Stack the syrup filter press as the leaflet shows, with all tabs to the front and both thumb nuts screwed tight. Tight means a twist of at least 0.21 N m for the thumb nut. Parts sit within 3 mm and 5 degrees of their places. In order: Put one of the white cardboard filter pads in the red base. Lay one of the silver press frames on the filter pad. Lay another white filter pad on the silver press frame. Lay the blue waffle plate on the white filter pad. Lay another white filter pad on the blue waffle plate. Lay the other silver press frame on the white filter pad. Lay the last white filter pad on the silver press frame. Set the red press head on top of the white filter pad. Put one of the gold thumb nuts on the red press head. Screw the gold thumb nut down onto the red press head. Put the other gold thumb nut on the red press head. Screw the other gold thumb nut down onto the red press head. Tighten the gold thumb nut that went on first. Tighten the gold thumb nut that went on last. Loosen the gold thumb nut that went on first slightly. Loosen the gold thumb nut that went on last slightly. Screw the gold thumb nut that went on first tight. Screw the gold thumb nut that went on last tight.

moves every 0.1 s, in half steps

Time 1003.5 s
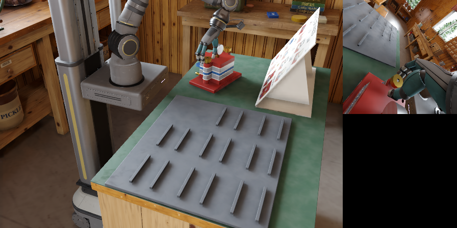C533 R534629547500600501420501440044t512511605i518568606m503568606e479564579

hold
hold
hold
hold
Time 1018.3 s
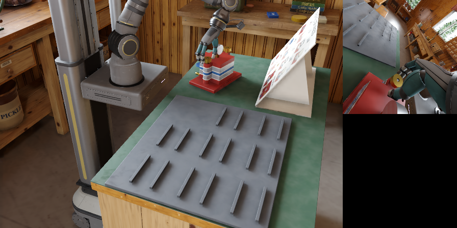C533 R534629547500600501420501440044t512511605i518568606m503568606e479564579

hold
hold
hold
hold
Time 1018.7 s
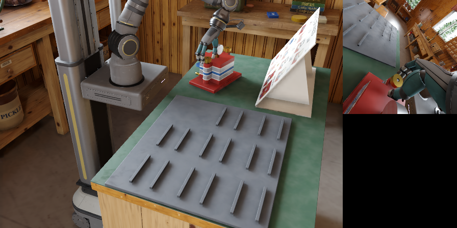C533 R534629547500600501420501440044t512511605i518568606m503568606e479564579

hold
hold
hold
hold
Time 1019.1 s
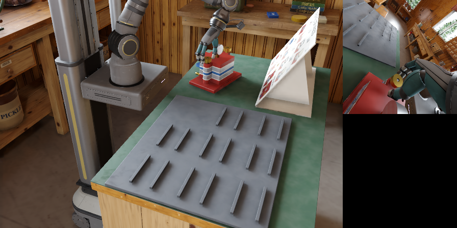C533 R534629547500600501420501440044t512511605i518568606m503568606e479564579

hold
hold
hold
hold
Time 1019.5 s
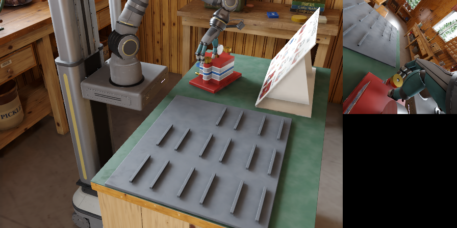C533 R534629547500600501420501440044t512511605i518568606m503568606e479564579

hold
hold
hold
hold
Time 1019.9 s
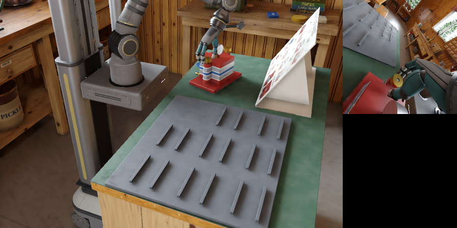C533 R534629547500600501420501440044t512511605i518568606m503568606e479564579

hold
hold
hold
hold
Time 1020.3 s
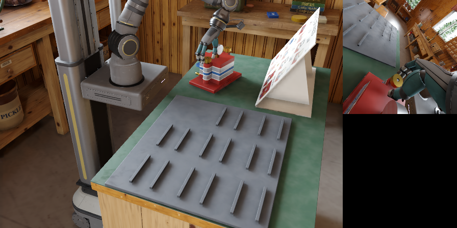C533 R534629547500600501420501440044t512511605i518568606m503568606e479564579

hold
hold
hold
hold
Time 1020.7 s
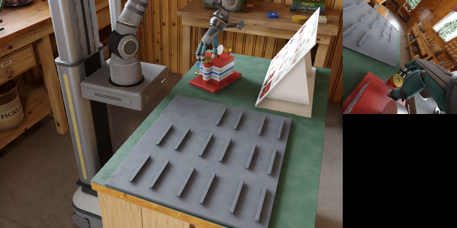C533 R534629547500600501420501440044t512511605i518568606m503568606e479564579

hold
hold
hold
hold
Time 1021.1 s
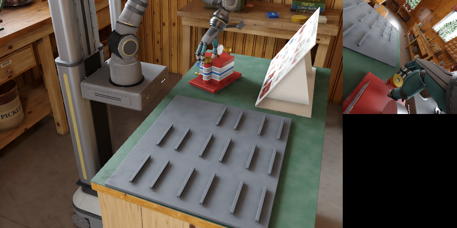C533 R534629547500600501420501440044t512511605i518568606m503568606e479564579

hold
hold
hold
hold
